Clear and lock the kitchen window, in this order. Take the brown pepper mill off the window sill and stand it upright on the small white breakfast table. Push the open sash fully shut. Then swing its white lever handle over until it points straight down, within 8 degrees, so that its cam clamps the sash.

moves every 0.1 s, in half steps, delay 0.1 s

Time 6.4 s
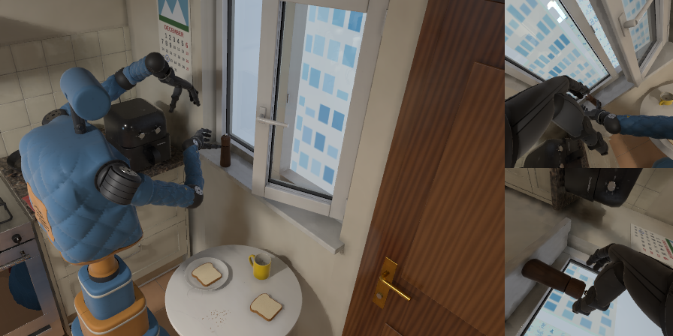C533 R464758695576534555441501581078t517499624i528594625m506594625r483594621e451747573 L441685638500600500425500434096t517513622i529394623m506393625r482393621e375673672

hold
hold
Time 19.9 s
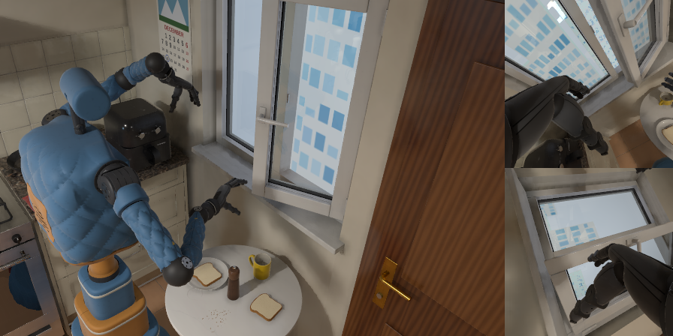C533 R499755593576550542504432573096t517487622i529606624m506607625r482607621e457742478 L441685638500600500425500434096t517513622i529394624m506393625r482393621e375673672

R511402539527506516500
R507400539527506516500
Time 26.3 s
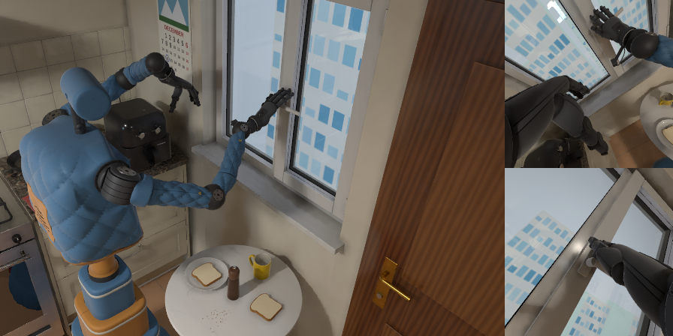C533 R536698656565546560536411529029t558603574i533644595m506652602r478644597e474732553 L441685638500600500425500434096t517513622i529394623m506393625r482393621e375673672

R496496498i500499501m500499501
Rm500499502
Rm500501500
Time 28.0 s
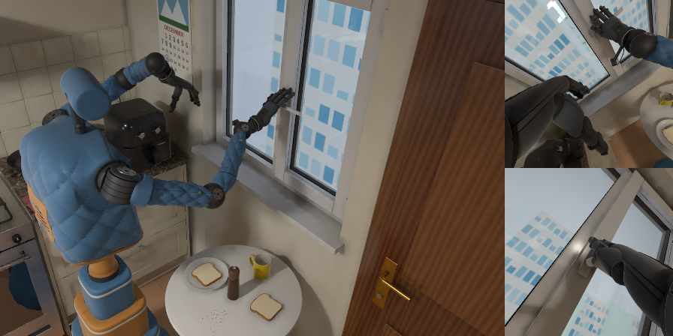C533 R537698657566545560536411528029t558603574i533643596m506654600r478644597e474732554 L441685638500600500425500434096t517513622i529394623m506393625r482393621e375673672

hold
R499498488m500499501
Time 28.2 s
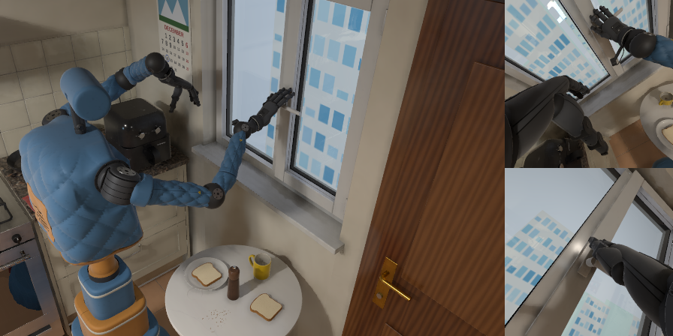C533 R537698657566546560536411528029t558603574i533643596m506653601r478644597e474732554 L441685638500600500425500434096t517513622i529394623m506393625r482393621e375673672

R502498470498498502500
R511504457
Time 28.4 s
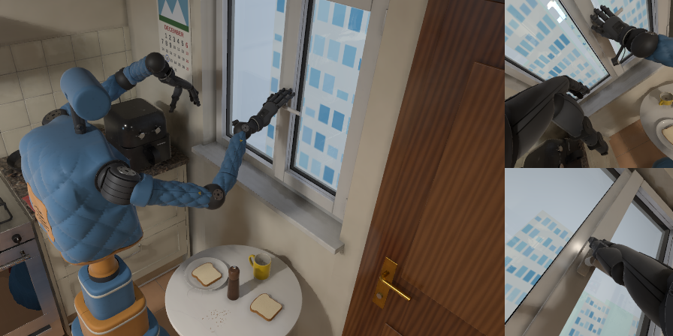C533 R538698654565546560536411529028t558603574i533643596m506653601r478644597e475732551 L441685638500600500425500434096t517513622i529394623m506393625r482393621e375673672

R521510453
R529516460
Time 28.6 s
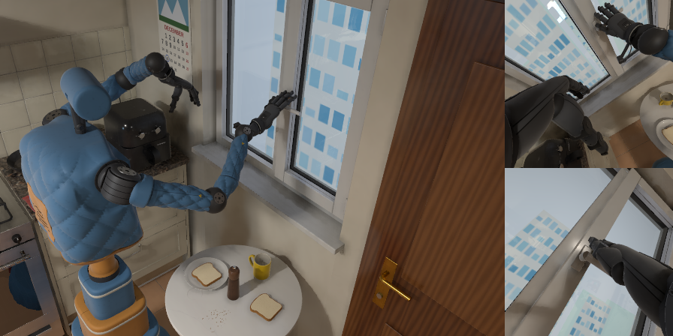C533 R541700648565546560536412529028t558603574i533643596m506653601r478644597e476733547 L441685637500600500425500434096t517513622i529394623m506393625r482393621e375673672

R530520468
R523526482
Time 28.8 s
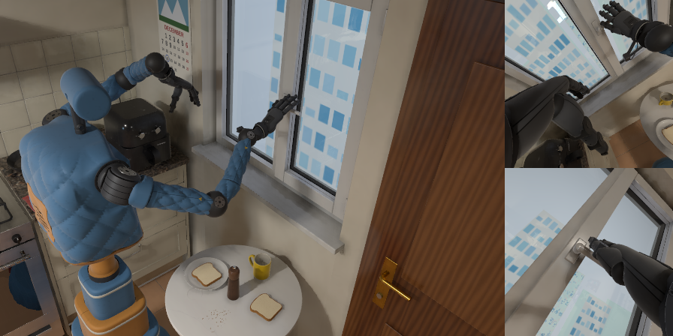C533 R544702645565547560536412529028t558603574i533643596m506653601r478644597e476734544 L441685637500600500425500434096t517513622i529394623m506393625r482393621e375673672

R514528497
R510528507
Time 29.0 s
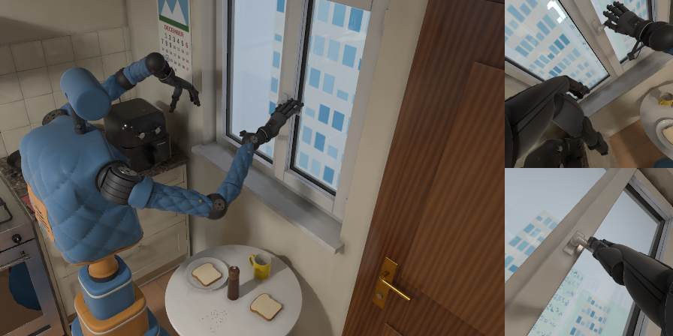C533 R546705645565546561536412529028t558603574i533643596m506653601r478644597e476735543 L441685638500600500425500434096t517513622i529394623m506393625r482393621e375673672

R505526508498500502500
R503526510502500506500r500499502
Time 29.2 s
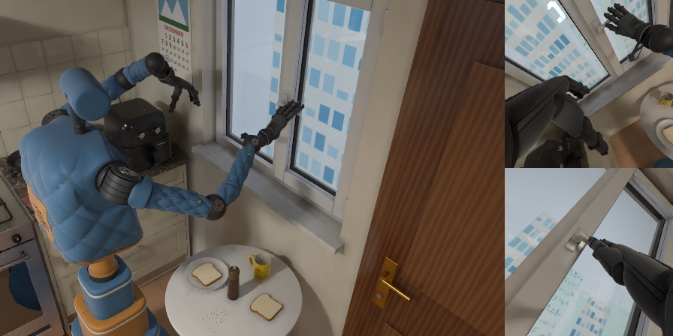C533 R546706645565546561536411529029t558603574i534645594m506653601r478647594e475736544 L440685637500600500425500434096t517513622i529394623m506393625r482393621e375673672

R497530514509502513500t499501500r500498503
R493534520515502519500i500497504
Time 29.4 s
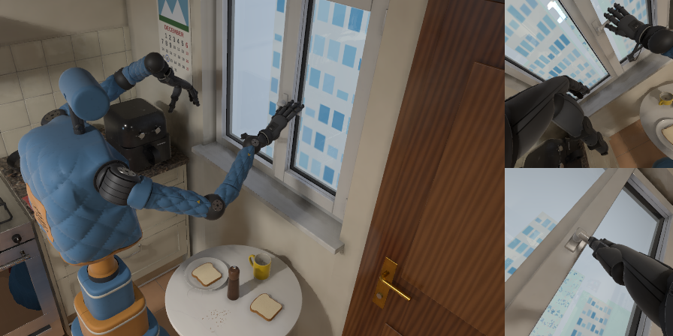C533 R546706646564544563538411525030t558603574i534645593m506654600r477650589e474738546 L440685637500600500425500434096t517513622i529394623m506393625r482393621e375673672

R488542523516500525500r501493509
R486548527520500527500t500500499i499496505m500499502r501493510e470530530
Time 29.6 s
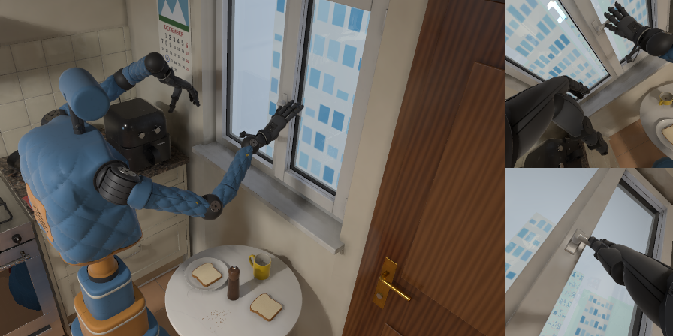C533 R544707647561544566543412518030t558603574i534645594m506655599r477652587e472740549 L440685637500600500425500434096t517513622i529394623m506393625r482393621e375673672

R482550531524500530500t501500500r501492511e463534538
R480548533524500532500i499495506m500497504r501491512
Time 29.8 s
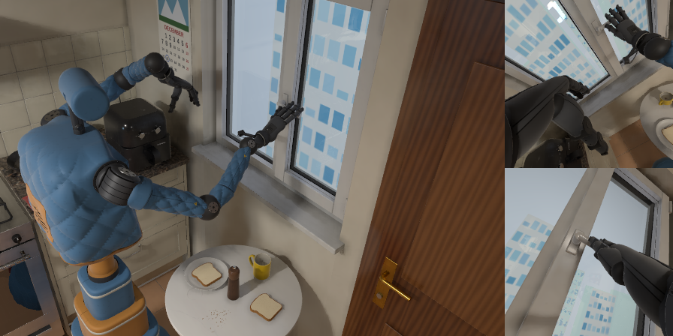C533 R543709649557541571550414509031t558604573i534645594m506656597r477652587e468743552 L441685637500600500425500434096t517513622i529394623m506393625r482393621e375673672

R478548537524498532500t500500501r501490513
R475544538524498532500i499495506m500495506r501489514
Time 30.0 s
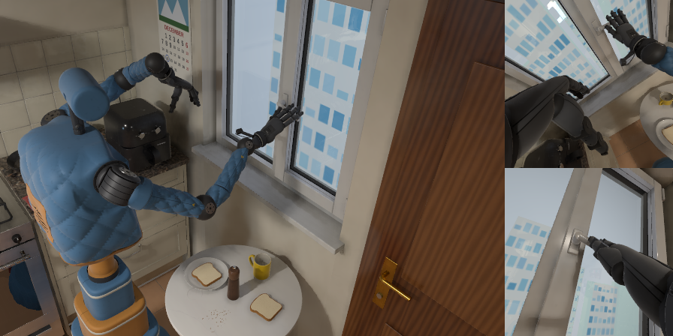C533 R541710651554539575558418501030t559603574i534644594m506656598r477650589e464746556 L441685637500600500425500434096t517513622i529394624m506393625r482393621e375673672

R471542540524498532500t499500500i499494506m500494507r501489514
R469538542524498532500i499494507r501488514e457516543
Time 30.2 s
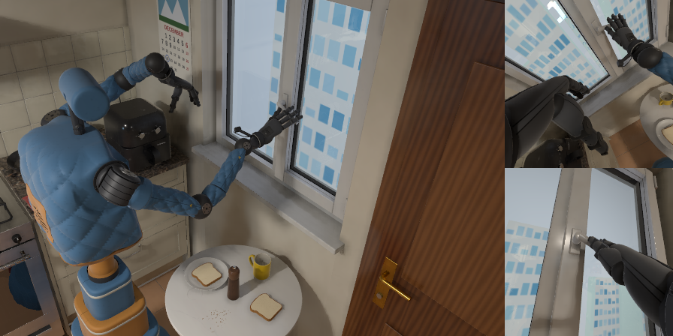C533 R538711654550536578565424493029t558603574i533644595m506654599r478649590e460748561 L441685637500600500425500434096t517513622i529394623m506393625r482393621e375673672

R467534546524498532500m500495506r501487515e466510536
R467528546526496532500i499495506m500495506r502486515e470506532
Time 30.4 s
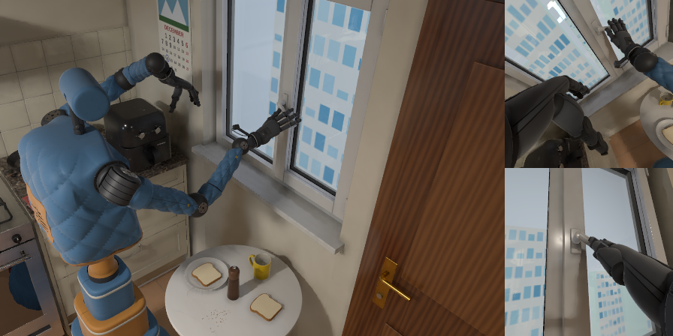C533 R536712656548533582572432485029t558603574i533643595m506653601r478647593e457749564 L441685637500600500425500434096t517513622i529394623m506393625r482393621e375673672

R465524548526496532500r502487514e472502530
R463520550526496530500r502487514e476498528
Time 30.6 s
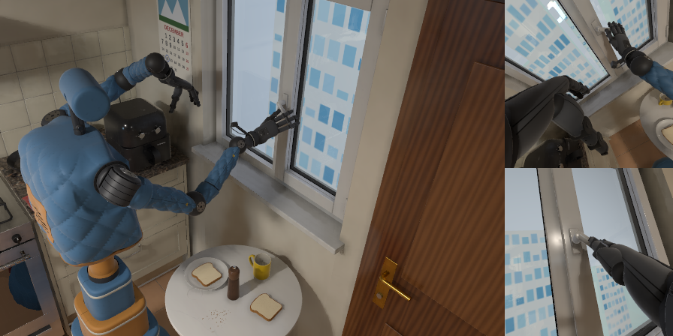C533 R534712659545528585578441479028t558603574i533643596m506653602r478645595e454749567 L441685637500600500425500434096t517513622i529394623m506393625r482393621e375673672

R463516550526494530500r502486514e478496527
R463512550526494530500r502486514e480492527
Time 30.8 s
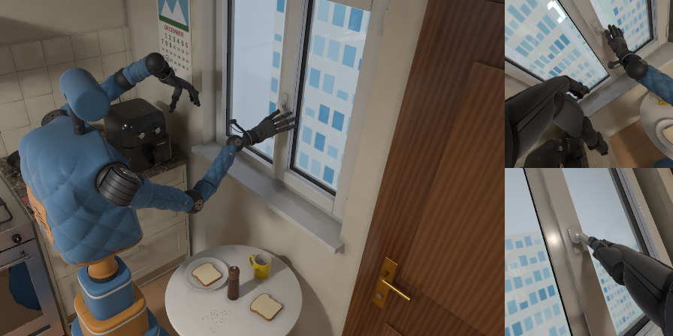C533 R532712661543523587583451473028t558603574i533643596m506652603r478644596e452749570 L441685637500600500425500434096t517513622i529394623m506393625r482393621e375673672

R460506551526494530500m500497503e482490527
R460502551528492528500e486488525
